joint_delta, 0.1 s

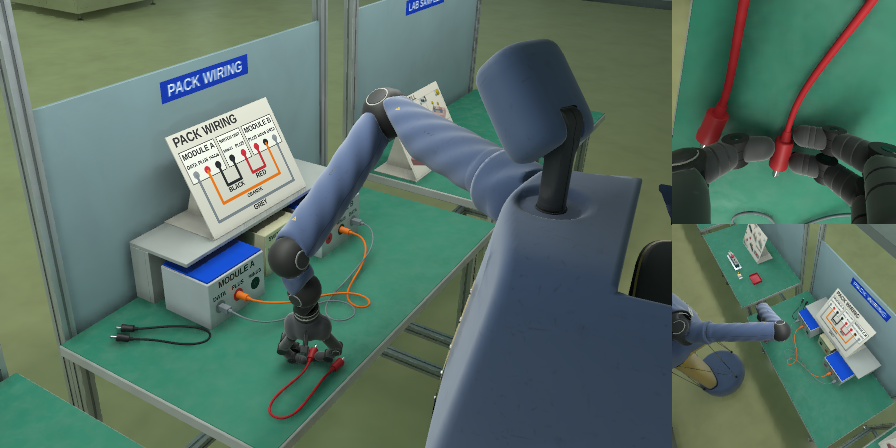R joints 96 40 -127 122 -75 -22 153, 597 -319 7, 9 -29 -95, 95 31 0, 15, tips 0 -21 159, 15 18 159, -15 16 160. Torso joints 795. Base. Camera -50 917 1124, 38 -80 -47, -90 -43 1

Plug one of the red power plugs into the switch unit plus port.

R499499499499499500501499t500498500i500496501m500499500 B500500500
